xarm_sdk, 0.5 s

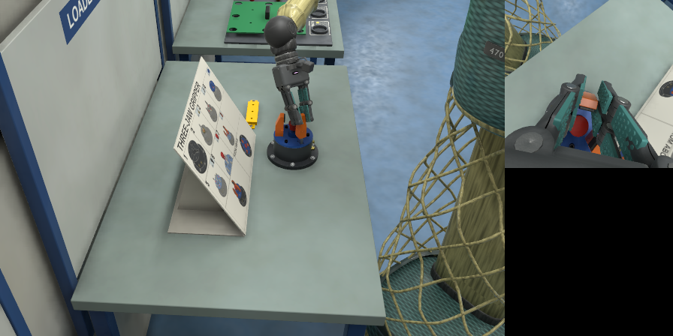R 393 -378 151, 9 56 -83, 99 -16 -1, 20. Base. Camera 1175 522 944, -44 -64 -63, -82 57 0
arm.set_servo_cartesian([393.2, -377.6, 150.7, -179.6, -34.4, 80.6])
arm.set_gripper_position(152)
base.move(0.0, 0.0, 0.0)

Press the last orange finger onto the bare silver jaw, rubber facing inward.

arm.set_servo_cartesian([393.6, -377.9, 141.2, -179.7, -34.4, 80.6])
arm.set_gripper_position(2)
base.move(-0.1, 0.0, 0.0)
